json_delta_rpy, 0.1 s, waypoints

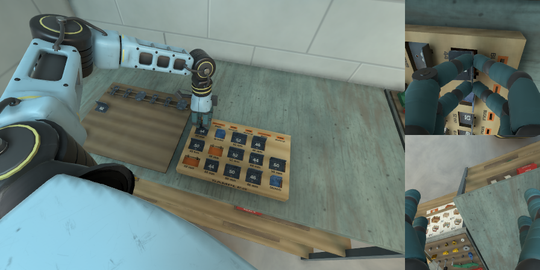R 333 -371 323, 0 0 -100, 0 100 0, 112, tips 19 -66 131, 19 66 131, -19 66 131, -19 -66 131. L 448 284 58, -13 -13 -98, 92 35 -17, 0, tips 18 6 131, 19 -6 131, -19 -7 131, -19 6 130. Base. Head 36 56. Camera 111 41 605, 45 33 -83, 59 -81 0

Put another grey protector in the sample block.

{"right": {"position": {"x": -0.4, "y": 0.1, "z": 0.2}, "rotation": {"roll": 0.0, "pitch": -0.1, "yaw": 0.0}, "thumb": {"thumb_x": 0.0, "thumb_y": 0.1, "thumb_z": 0.0}, "index": {"index_x": 0.0, "index_y": -0.1, "index_z": 0.0}, "ring": {"ring_x": 0.0, "ring_y": 0.1, "ring_z": 0.0}}, "left": {"position": {"x": 0.6, "y": 3.1, "z": -2.3}, "rotation": {"roll": 0.8, "pitch": 0.7, "yaw": -0.5}, "thumb": {"thumb_x": 0.0, "thumb_y": -12.0, "thumb_z": -5.9}, "index": {"index_x": 0.0, "index_y": 19.9, "index_z": -11.3}, "middle": {"middle_x": 0.0, "middle_y": 17.2, "middle_z": -9.0}, "ring": {"ring_x": 0.0, "ring_y": -16.7, "ring_z": -9.0}}, "base": {"forward": -0.4, "left": 0.4, "turn_left": 0.0}, "head": {"pan": -0.5, "tilt": -0.1}}
